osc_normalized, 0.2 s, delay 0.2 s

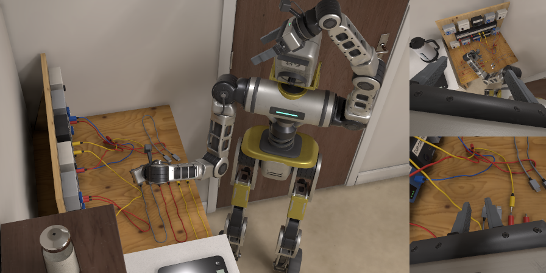R 257 -487 93, -52 -55 -65, -73 69 1, 27. L 273 -103 735, 4 -74 -67, -99 6 -12, 110. Base. Camera 1516 1 1646, -69 -14 -71, -24 97 5

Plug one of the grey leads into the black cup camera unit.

[-0.006, 0.004, -0.098, 0.029, -0.042, -0.143, 0.50, 0.000, 0.000, 0.000, 0.000, 0.000, 0.000, -1.00, 0.000, 0.000, 0.000]
